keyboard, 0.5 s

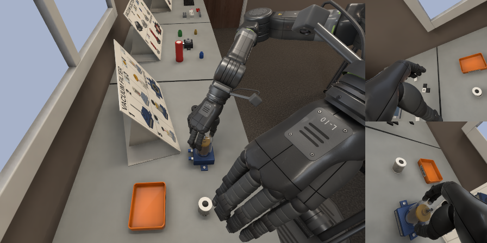R 56 507 375, 0 100 0, -71 0 -70, 52, tips 15 13 125, 23 80 126, 6 80 125, -10 40 66, -21 39 60. L 95 257 112, 0 100 0, 91 0 42, 96, tips 15 12 123, 21 -106 124, 4 -106 125, -13 -107 122, -28 -104 102. Camera 1457, -2 74 67, 100 3 0

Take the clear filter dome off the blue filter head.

R> x18 thumb 1 19 -3 index -1 -9 -2 middle 0 -10 -2 ring 0 0 -3 little 0 0 -3
